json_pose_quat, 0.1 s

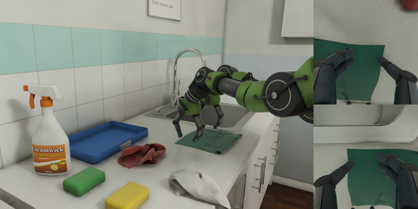R 663 -339 36, -1 -1 -100, -100 -10 1, 49, tips 0 -34 146, 12 32 147, -12 33 147. L 674 -148 36, 0 1 -100, 100 -2 0, 49, tips 0 34 146, 12 -32 147, -12 -32 147. Base. Camera 285 687 381, 52 -82 -24, -84 -54 1
{"right": {"position": [0.663, -0.339, 0.036], "rotation": [0.006, 0.740, -0.672, -0.001], "gripper": 0.049, "thumb": [0.000, -0.034, 0.146], "index": [0.012, 0.032, 0.147], "middle": [-0.012, 0.033, 0.147]}, "left": {"position": [0.674, -0.148, 0.036], "rotation": [0.004, -0.713, -0.702, -0.001], "gripper": 0.049, "thumb": [0.000, 0.034, 0.146], "index": [0.012, -0.032, 0.147], "middle": [-0.012, -0.032, 0.147]}, "base": [0.000, 0.000, 0.000]}

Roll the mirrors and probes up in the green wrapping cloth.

{"right": {"position": [0.667, -0.339, 0.036], "rotation": [0.004, 0.740, -0.672, 0.001], "gripper": 0.058, "thumb": [0.000, -0.038, 0.146], "index": [0.012, 0.037, 0.147], "middle": [-0.012, 0.037, 0.147]}, "left": {"position": [0.678, -0.149, 0.035], "rotation": [0.001, -0.715, -0.699, -0.003], "gripper": 0.058, "thumb": [0.000, 0.038, 0.146], "index": [0.012, -0.037, 0.147], "middle": [-0.012, -0.037, 0.147]}}
